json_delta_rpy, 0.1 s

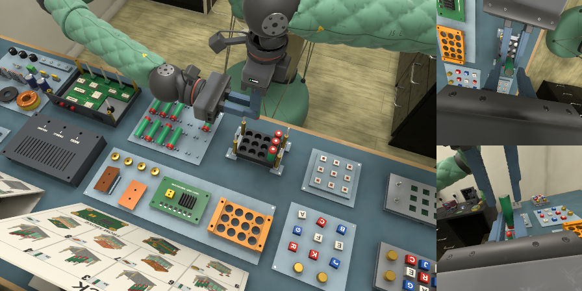R 722 130 158, -1 100 0, 100 1 1, 17. L 721 136 198, 0 0 -100, -100 0 0, 32. Base. Camera 1134 222 698, -47 -21 -86, -38 93 -1

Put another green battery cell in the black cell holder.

{"right": {"grip": 0.00}, "left": {"position": {"x": 0.1, "y": 0.4, "z": 0.5}, "grip": 0.00}}
